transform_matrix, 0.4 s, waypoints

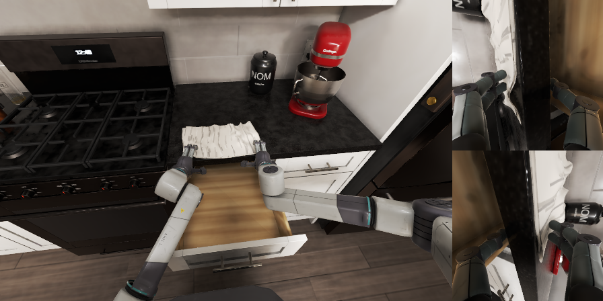R 636 -213 890, 88 -8 -46, 46 -4 89, 67, tips 0 -42 146, 12 42 147, -12 42 147. L 642 59 890, 86 -23 -46, -44 12 -89, 66, tips 0 41 146, 12 -42 146, -12 -41 146. Camera 113 -11 1484, 68 -9 -73, -12 -99 1
right matrix: 0.088 0.460 0.884 0.636 0.996 -0.042 -0.078 -0.213 0.001 0.887 -0.462 0.890; gripper: 0.067; thumb: 0.000 -0.042 0.146; index: 0.012 0.042 0.147; middle: -0.012 0.042 0.147
left matrix: -0.259 -0.443 0.858 0.642 -0.966 0.120 -0.230 0.059 -0.001 -0.889 -0.459 0.890; gripper: 0.066; thumb: 0.000 0.041 0.146; index: 0.012 -0.042 0.146; middle: -0.012 -0.041 0.146

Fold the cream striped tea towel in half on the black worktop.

right matrix: 0.087 0.470 0.878 0.639 0.996 -0.041 -0.077 -0.214 0.000 0.882 -0.472 0.897; gripper: 0.062; index: 0.012 0.038 0.147; middle: -0.012 0.039 0.147
left matrix: -0.259 -0.457 0.851 0.647 -0.966 0.119 -0.231 0.059 0.004 -0.882 -0.472 0.898; gripper: 0.064; thumb: 0.000 0.042 0.146; index: 0.012 -0.039 0.146; middle: -0.012 -0.039 0.146
